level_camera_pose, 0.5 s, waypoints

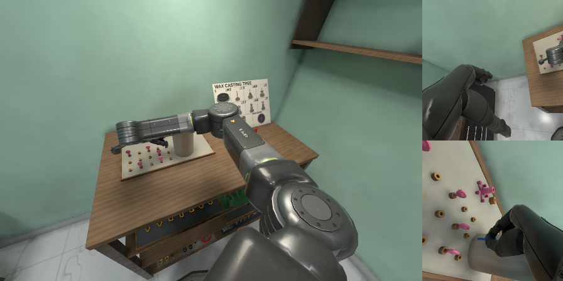R -187 447 501, 52 82 25, -34 -7 94, 0, tips 15 41 124, 19 50 125, 6 44 65, -10 40 58, -22 41 53. L -281 20 89, 0 100 -1, 75 0 -66, 96, tips 15 12 123, 21 -106 124, 4 -106 125, -13 -107 122, -28 -104 102. Head -49 37. Camera 530, 4 64 77, 100 -6 0
R453612375552582525466493594000t500500500i500500500m500500500r500500500l500500500 L430505272500600499575500434096t500500500i500500500m500500500r500500500l500500500 E500500

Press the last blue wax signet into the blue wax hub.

R465601357552581526466492594000t501514494i501486494m500501498r500503497l500501499
